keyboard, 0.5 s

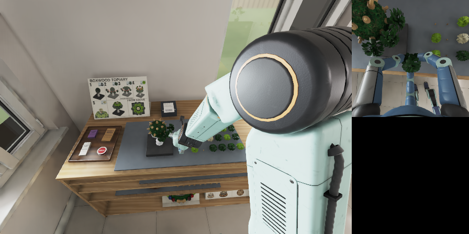R 17 576 457, -14 82 56, 89 35 -30, 33, tips 0 -22 146, 22 12 146, -23 13 146. Base. Head -20 42. Camera 1526, 0 67 74, 100 0 0

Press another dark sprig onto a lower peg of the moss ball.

> a62 r13 s36 i17 q3 l9 x15
